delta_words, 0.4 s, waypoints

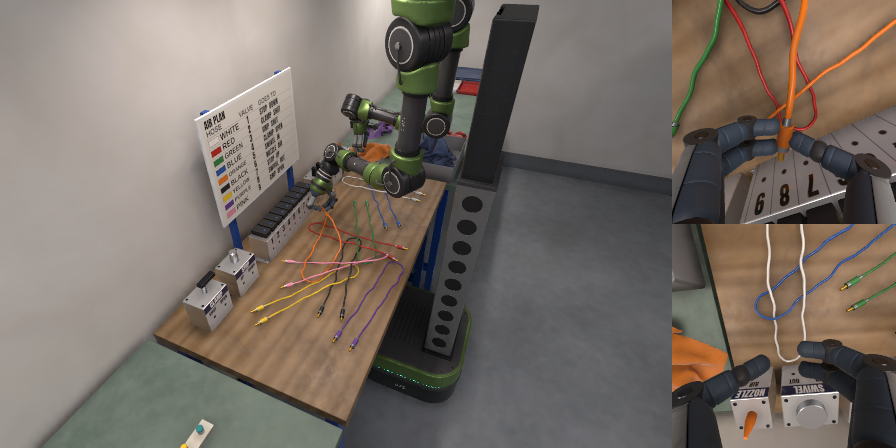R 99 795 1538, 10 99 -5, -42 0 -91, 26, tips 0 -22 130, 12 21 131, -12 21 131. L -77 887 1207, -1 100 0, -85 -1 -53, 8, tips 0 13 127, 12 -12 130, -12 -12 130. Base. Camera 969, -2 62 78, 100 3 0

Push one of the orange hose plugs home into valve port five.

R right 0 open 1t500500500i500501500m500501500 L left 57 down 30 near 48 ccw 31 close 8t500488493i500510495m500510495 B500500500
